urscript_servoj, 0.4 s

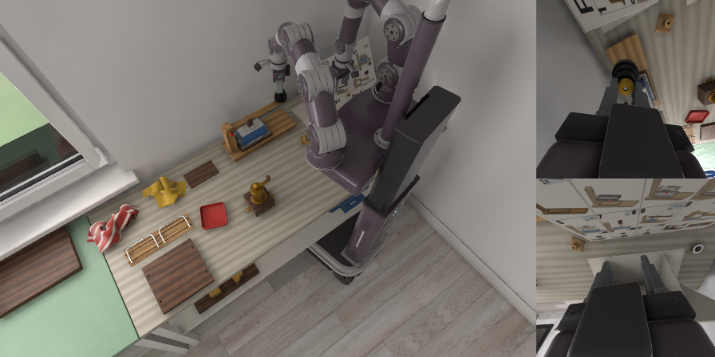R joints 8 9 41 122 1 8 -1, 302 -222 230, 0 0 -100, -13 -99 0, 52. L joints -28 41 22 73 -1 44 -109, 482 -29 250, 0 1 -100, -68 73 1, 28. Torso joints 843. Base. Camera -304 738 1345, 39 -32 -86, -71 -70 -7
servoj([0.1365, 0.1585, 0.7183, 2.1228, 0.0116, 0.1381, -0.0147]) # right
rq_move(114) # right
servoj([-0.4831, 0.7195, 0.3805, 1.2786, -0.0199, 0.7656, -1.8955]) # left
rq_move(178) # left
set_torso([0.843])
set_base([0.000, 0.000, 0.0000])

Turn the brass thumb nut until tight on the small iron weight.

servoj([-0.4848, 0.7193, 0.3807, 1.2789, -0.0197, 0.7658, -1.9929]) # left
rq_move(193) # left
set_base([0.000, 0.000, -0.0002])
